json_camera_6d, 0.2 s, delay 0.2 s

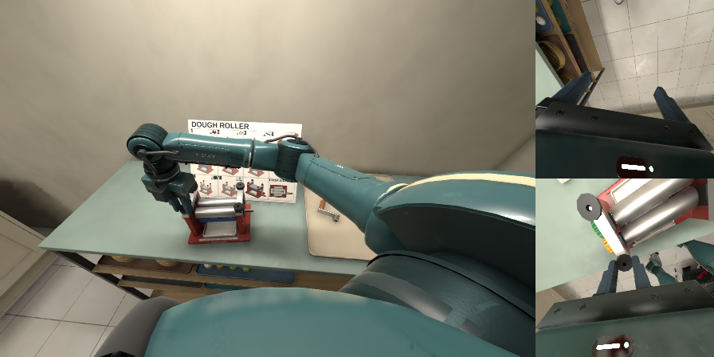R -237 82 499, 0 74 68, 97 15 -16, 26. L -486 284 145, 0 73 69, -48 60 -64, 110. Base. Head -31 43. Camera 560, 0 -73 -68
{"right": {"position": [-0.237, 0.082, 0.499], "rotation": [0.224, -0.659, 0.718, 0.975, 0.155, -0.162], "gripper": 0.026}, "left": {"position": [-0.486, 0.284, 0.145], "rotation": [0.876, 0.333, -0.349, -0.482, 0.603, -0.635], "gripper": 0.110}, "base": [0.000, 0.000, 0.000], "head": [-0.542, 0.755]}

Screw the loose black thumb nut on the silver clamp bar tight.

{"right": {"position": [-0.235, 0.077, 0.504], "rotation": [0.854, -0.357, 0.379, 0.521, 0.586, -0.621], "gripper": 0.000}, "left": {"position": [-0.485, 0.284, 0.146], "rotation": [0.876, 0.332, -0.350, -0.483, 0.602, -0.636], "gripper": 0.110}, "base": [0.000, 0.000, 0.000], "head": [-0.541, 0.755]}
